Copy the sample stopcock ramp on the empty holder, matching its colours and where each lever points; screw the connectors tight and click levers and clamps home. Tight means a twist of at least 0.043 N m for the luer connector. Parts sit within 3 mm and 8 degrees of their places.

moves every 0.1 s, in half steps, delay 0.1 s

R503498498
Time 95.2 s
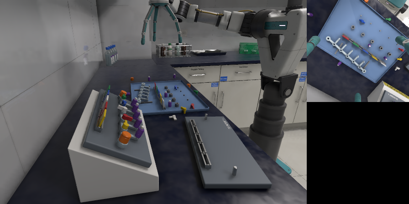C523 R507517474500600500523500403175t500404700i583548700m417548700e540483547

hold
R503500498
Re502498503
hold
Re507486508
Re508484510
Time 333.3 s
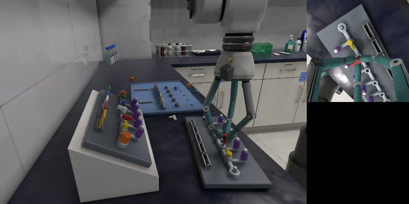C523 R545565350500600496452503588008t500489699i509506699m491505699e550476440

hold
R503500501503500501500
R503502501506502499500t500506498i490493496m508494496
R503504501509502500500
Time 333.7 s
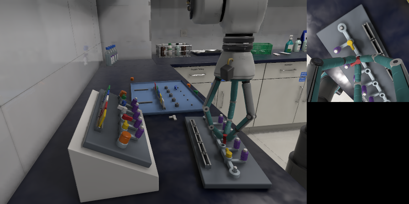C523 R545565350500600497452503588008t500489699i509505699m491505699e550476440

R502506499509504500500
R502506499t500508497i489492495m510494496
R502508499t500509497i487492495m511494496
Rt500510497i487491495m512493496
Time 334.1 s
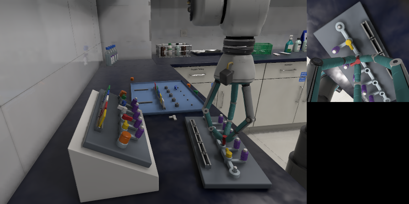C523 R545566350500600500454500589008t500489699i509505699m491505698e550476437

R503506501i486491494m513493495
R502504499m512493495
R499504498t500509498i488492495m511494496
R501504497t500508498i489492495m510494496
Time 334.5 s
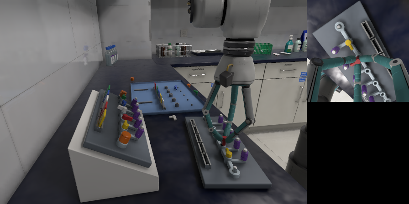C523 R545567350500600500454500589008t500489699i509505699m491504699e550476437

R505504497t500507498i490492496m509495497
R506506499t500506498i491493496m507496497
R508506502t500505498i493495497m505497498
R505506504t500504499i494495498
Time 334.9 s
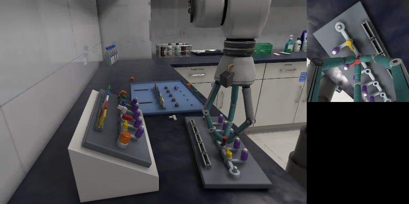C523 R545567350500600500454500589008t500489699i510505699m491505698e550476437

R500506504t500505498i493494497
R499508503t500509497i488492495m510494496
R502512499i487492495
R503516498t500511497i485490494m513492495
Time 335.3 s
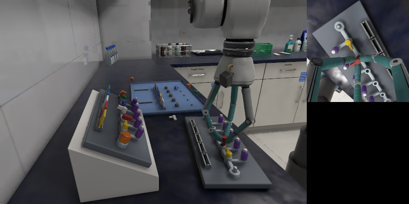C523 R545567350500600500454500589008t500489699i510505699m492505698e550476437

R503518498t500512496i483489493m514491494
R503522501t500513496i482489492m515491494
R503526501t500512496m514491494
R503530501t500513496i482490493m516491494
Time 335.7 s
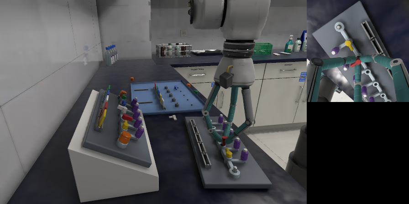C523 R545568350500600500454500589007t500490698i509505698m492505698e550477437

R503532501t500513495i481489492m517490493
Rt500513495
Rt500507498i492493498m509496497
Rt500502500i498496500m504499499
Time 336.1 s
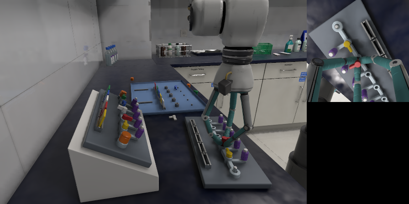C523 R545571350500600500454500589002t500492698i506505697m494503697e551478437

Rt500503499i497495500m505499499
Rt500503499i499495500m505499499
Rt500503499i500496501m504500499
Ri501496501
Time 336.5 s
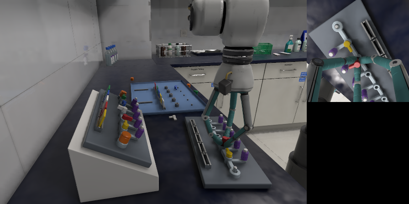C523 R545571350500600500454500589003t500491698i506505697m493503698e551478437

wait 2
R503506498
Rt500502499i501497501m503499499
R503504498t500501500i500499501m501500500
Rt500499500i501500500m499500500
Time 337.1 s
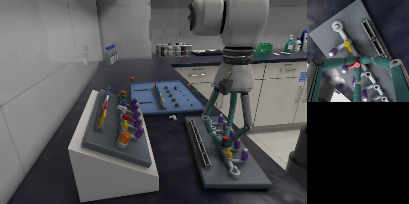C523 R545571350500600500454499589004t500491698i506505697m493504698e551478436

Rt500499500i501501500m499501500
Rt500498500i502501500m499501500
Rt500497500i503501501m498501500
Rt500496500i505502502m497502500
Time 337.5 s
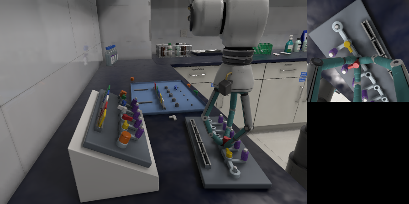C523 R545571350500600500454499589007t500489699i506506696m491505698e551478436

Ri506502502
Ri507503502
hold
R500500500i508503503
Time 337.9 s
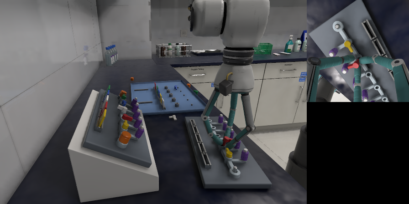C523 R545571350500600500454500589012t500485698i507506696m488506698e551478436

R500488500
R500474500i509503504
R502462499m499500500
R502456499i498499499
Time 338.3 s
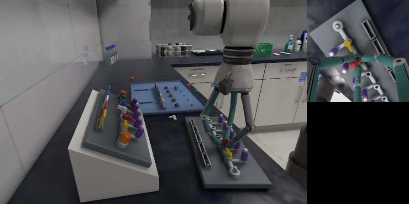C523 R545569350500600500454500589018t500485698i515509699m488506698e551477437

R502466499t500499500i498499499m498501500
Rt500498501i499499500m498502501
R503490498t500498501i501500501
hold
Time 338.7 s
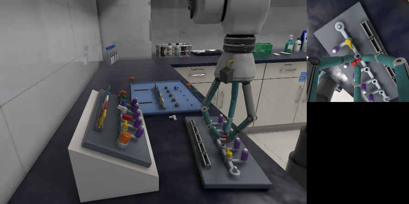C523 R545565350500600500454500589019t500484699i514508699m486508699e550475437

hold
hold
hold
hold
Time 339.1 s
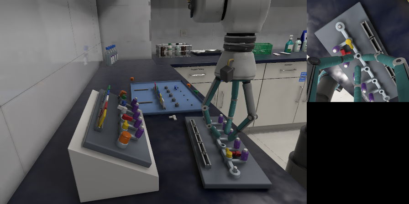C523 R545564350500600500454500589021t500483699i514508699m486508699e550475437

hold
R511488491500490500500t500495500i505503500m495503500
R522476481500482500500t500493500i506504500m494504500
R533462468500470500500i505503500m495503500
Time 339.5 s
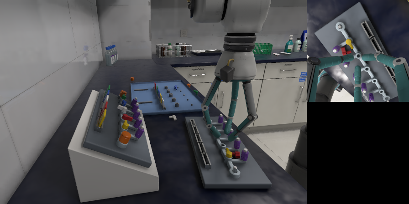C523 R545564350500600500452500588027t500480699i517510699m483510699e550474437

R539458460500464500500
R535472464500468500500
R527492471500476500500
R516504484500486500500
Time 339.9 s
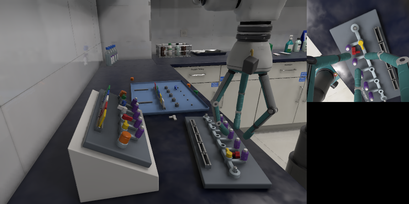C523 R550559345500600500438500578034t500476699i520512699m480512699e551472432

hold
hold
hold
hold
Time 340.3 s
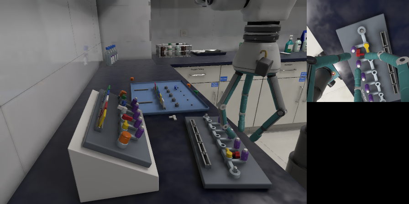C523 R552560343500600500434500575034t500476699i520512699m480512699e551473431

R521498500500504500500t500494500i505503500m495503500
R538498502500508500500t500489500i510506500m490506500e499494503
R552500503500510500500t500485500i514508500m486508500
R558504505501512502500t500484500i515508500m485508500
R559510504500512500500t500483500i515508500m485508500
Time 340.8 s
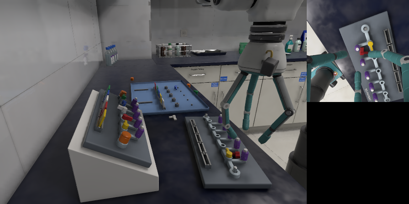C523 R557560343500600500437500578062t500462700i532519699m468519700e551472431

R558516505500512500500t500483500i515508500m485509500
R555522504500512500500t500483500i515509500m485509500
R549524502502510499500t500484500i515509500m485509500
R535518501t500484500i515509500m485508500
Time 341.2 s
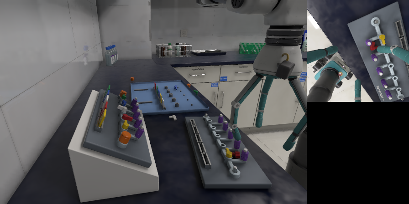C523 R565562344500600500442500582108t500439700i552530700m448530700e551474431

R521510500500504500500t500484500i515509500m485508500
Rt500488500i511506500m489506500
hold
hold
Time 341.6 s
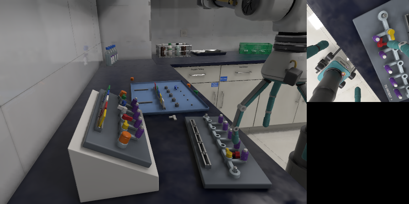C523 R568564345500600500444500583147t500420700i569540700m431540700e552475430

hold
hold
R502514499
R503528498
R503540498
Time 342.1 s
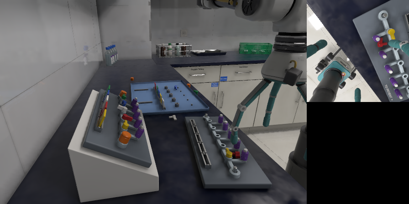C523 R568565345500600500444500583149t500419700i570540700m430540700e552475430

R503540498
R503534498
R502526499
R502522499
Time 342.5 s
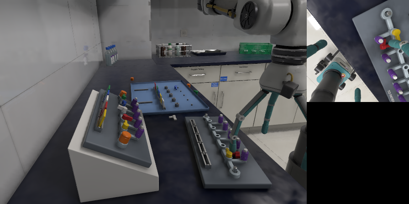C523 R568571345500600500444500583149t500419700i570540700m430540700e552479429

R502520499
hold
hold
R505502502
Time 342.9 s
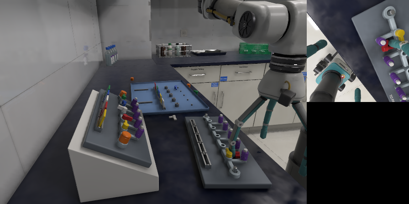C523 R568575344500600500444500583149t500419700i570540700m430540700e553480429

R509500504
R513500507
R515498506
R516498505
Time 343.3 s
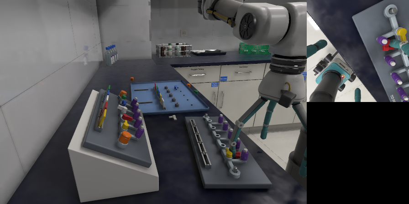C523 R569575345500600500444500583149t500419700i570540700m430540700e553480430

R518498504
R520498503
R521498500
R522498499
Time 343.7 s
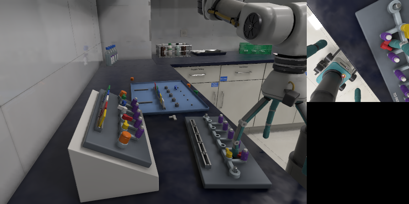C523 R572575346500600500444500583149t500419700i570540700m430540700e553480430

R522498499
R522498499
R521498497
R517500497
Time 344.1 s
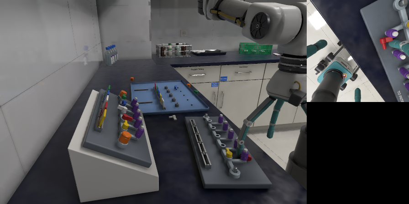C523 R575575346500600500444500583149t500419700i570540700m430540700e553480429

R511498499
R502490499
R497476499
R496460497
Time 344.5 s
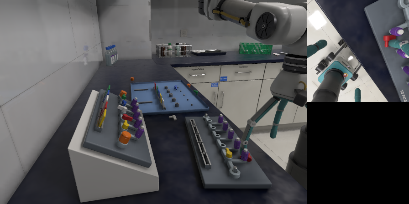C523 R576574346500600500444500583149t500419700i570540700m430540700e553480429

R498446497
R503440496
R503444498
R503458498
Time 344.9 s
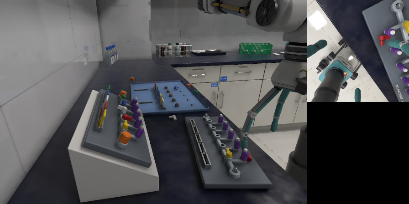C523 R575567346500600500444500583149t500419700i570540700m430540700e552476430

hold
hold
hold
hold
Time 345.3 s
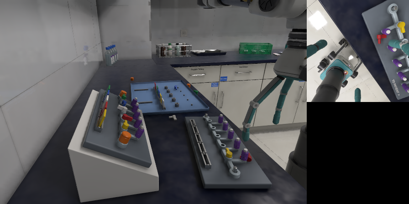C523 R575563345500600500444500583149t500419700i570540700m430540700e552474430

hold
R502480499
R502464499
R502462499
hold
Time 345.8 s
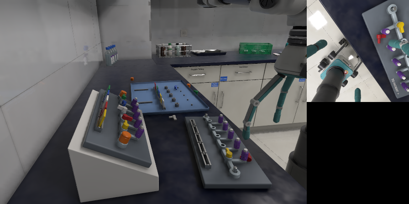C523 R575560345500600500444500583149t500419700i570540700m430540700e551472430

hold
hold
hold
B500501501
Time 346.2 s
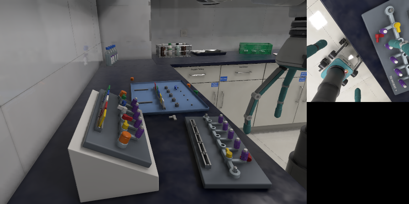C523 R575558345500600500444500583149t500419700i570540700m430540700e551472430

B498509508
R503498498 B495524521
B492540533
B491549540
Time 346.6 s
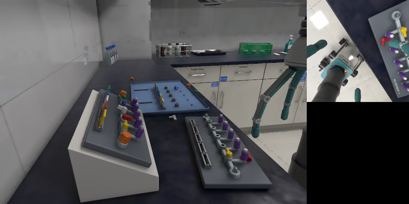C523 R582558336500600499440501580149t500419700i570540700m430540700e555472415

B491549540
B493538532
B496520519
hold
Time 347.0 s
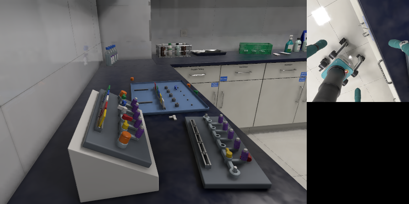C523 R600558308499600502433498574149t500419700i570540700m430540700e563472391

hold
hold
hold
hold
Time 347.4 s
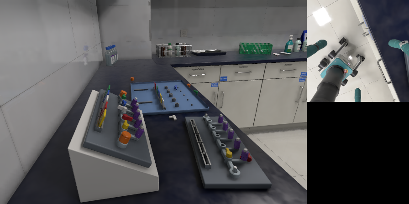C523 R597558315500600499433500574149t500419700i570540700m430540700e561471395

hold
hold
hold
hold
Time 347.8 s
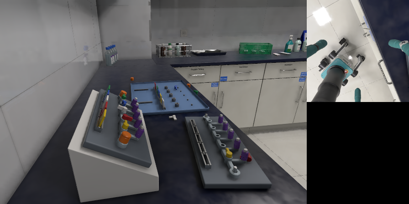C523 R599558312500600500433500574149t500419700i570540700m430540700e563472392

hold
R493500508502522508500t500502500i498499500m502499500 B500500500
R485502515504546516500t500508500i493496500m507497500
R474504524505574525500t500511500i490495500m509495500
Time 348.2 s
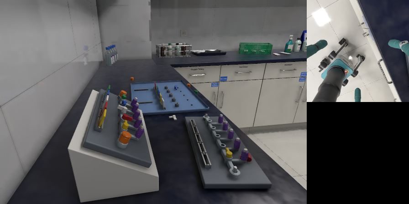C523 R597558313497600501439497579142t500423700i567539700m433539700e563471392

R467506527504594532500t500511500i490495500m509495500
R461506533499604539500t500511500i490495500m509495500
R460508536497610543500t500511500i490494500m509495500
R459508537490610547500t500511500i490494500m509495500
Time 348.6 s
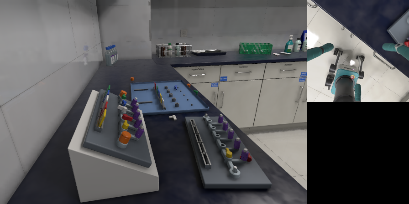C523 R590559319481598508488490599113t500438700i554532700m445532700e563469389

R459508537483610548500t500511500i490494500m509494500
R457510538478608551500t500511500i490494500m510494500
R457510538475606553500t500512500i490494500m510494500
R459510537471604555500t500512500i490494500m510494500
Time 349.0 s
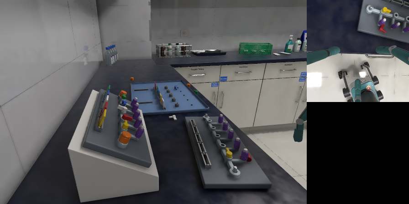C523 R582561325463592515545504589083t500453700i541524700m457525700e565469387

R459510537465602556500t500512500i490494500m510494500e513502474
R459510537460598559500t500512500i490494500m511494500e515484469
R457510538454596562500t500512500i489494500m511494500e518472462
R457512538451592564500t500506500i495497500m510495500e522472458
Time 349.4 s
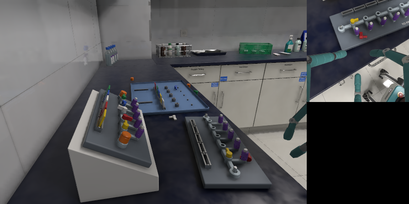C523 R574562331446581522578537551052t500469700i528516700m470517700e567468383

R457514538446588564500t500504500i495497500m505497500e521486463
R455516539445582565500t500504499i496497499m504498499e517506472
R454518537444574563500t500501500i498499500m501499500e512530484
R460524531451558552500
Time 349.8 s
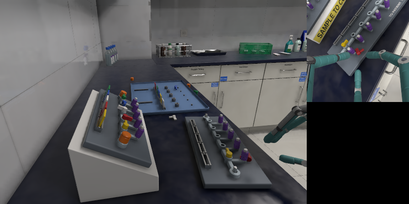C523 R566564338432568529571571500040t500475699i523513699m477514699e570467377

R467528523464540538500
R479522516479524523500
R490512508
R497504504496504505500
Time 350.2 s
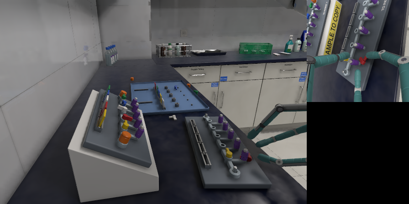C523 R561567341427560532556580477041t500473700i523514700m476513700e570473377

hold
hold
hold
R495510503500496500500
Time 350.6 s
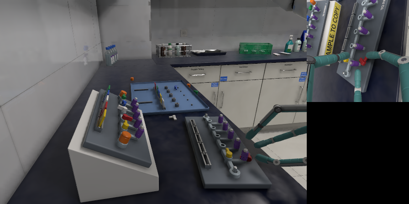C523 R561567341427560531555580476041t500473700i523514700m476513700e570473378

R488520507500494500500
R483530510500494500500
R483532507500494500500
R489528504
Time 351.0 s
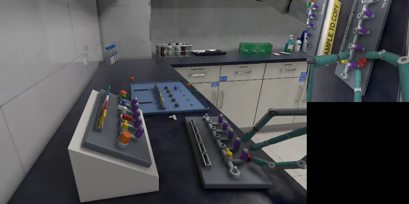C523 R558571342426560529556580478041t500473700i523514700m476513700e570474379

R496524500
hold
Rm500502500
hold
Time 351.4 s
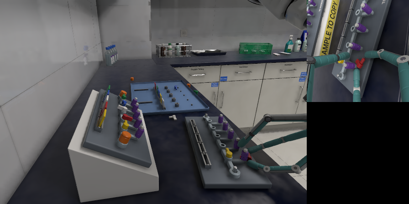C523 R558574342425560528556580478038t500473700i523509699m477509699e570476379

Rt500504500i497503501m503503501
Rt500506500i495502501m504501501
Rt500506500i495502501m505501501
Rt500506500i495501501m505501501
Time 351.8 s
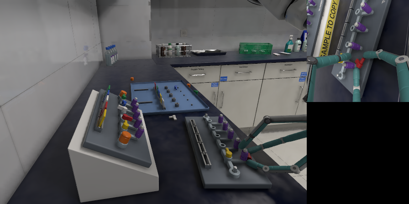C523 R557574342425560528556580478029t500479700i520507699m480507699e570476379

Rt500503499i496502500m504502500
Rt500504498i493500498m507500498
R501500502m507500498
R502486503
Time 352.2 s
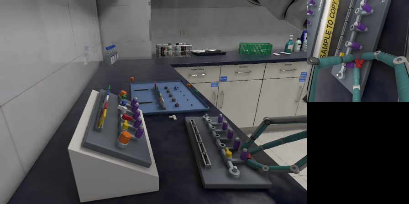C523 R557574342425560528556580478023t500484698i517506699m481507699e570476379

R501468502
R501454502
R503450501m507497498
R503462501
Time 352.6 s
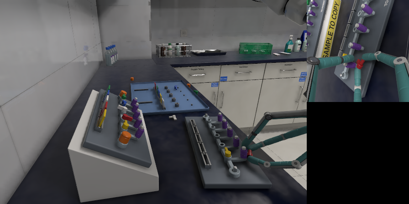C523 R557569342425560528556580478022t500485698i516507699m482509699e569472380

hold
hold
hold
hold
